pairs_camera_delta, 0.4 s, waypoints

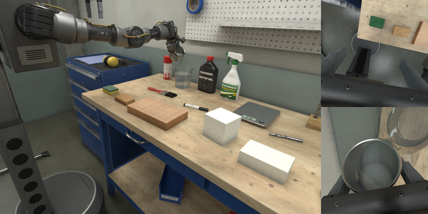R 113 -354 1292, 32 53 78, -34 84 -43, 82. L -343 -478 1000, -1 90 43, 70 31 -64, 110. Camera 1343, 1 -90 -43

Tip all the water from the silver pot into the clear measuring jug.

R: position x=+9 y=-3 z=+2 rotation rx=+9.6 ry=+4.4 rz=+7.2 grip=-10 | L: position x=+0 y=+0 z=-1
